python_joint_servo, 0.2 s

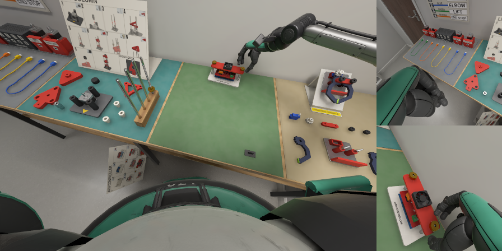R joints 88 66 -90 92 76 -45 18, 595 -316 948, 5 1 -100, 97 24 5, 39, tips 14 20 124, 24 74 126, 6 75 125, -10 40 66, -21 39 59. L joints 123 80 -53 65 65 -116 17, 344 625 1323, 7 -27 -96, -79 -60 11, 0, tips 13 -61 114, 20 -40 121, 3 -46 123, -12 -48 120, -27 -52 109. Torso joints 276. Base. Head -6 56. Camera 109 -7 1312, 48 -6 -87, -10 -99 1
right.servo_j([1.535, 1.147, -1.571, 1.600, 1.318, -0.778, 0.306])
right.gripper.move(0.039)
right.move_thumb(0.014, 0.020, 0.124)
right.move_index(0.024, 0.074, 0.126)
right.move_middle(0.006, 0.075, 0.125)
right.move_ring(-0.010, 0.040, 0.066)
right.move_little(-0.021, 0.039, 0.059)
left.servo_j([2.151, 1.389, -0.918, 1.131, 1.138, -2.020, 0.299])
left.gripper.move(0.000)
left.move_thumb(0.013, -0.061, 0.114)
left.move_index(0.020, -0.040, 0.121)
left.move_middle(0.003, -0.046, 0.123)
left.move_ring(-0.012, -0.048, 0.120)
left.move_little(-0.027, -0.052, 0.109)
torso.move(0.276)
base.move(0.000, 0.000, 0.000)
head.move(-0.101, 0.971)

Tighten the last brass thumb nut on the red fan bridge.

right.servo_j([1.550, 1.149, -1.558, 1.603, 1.332, -0.805, 0.298])
right.gripper.move(0.040)
right.move_middle(0.006, 0.074, 0.125)
left.move_thumb(0.017, -0.059, 0.115)
left.move_index(0.020, -0.037, 0.120)
left.move_middle(0.005, -0.044, 0.122)
left.move_ring(-0.012, -0.047, 0.120)
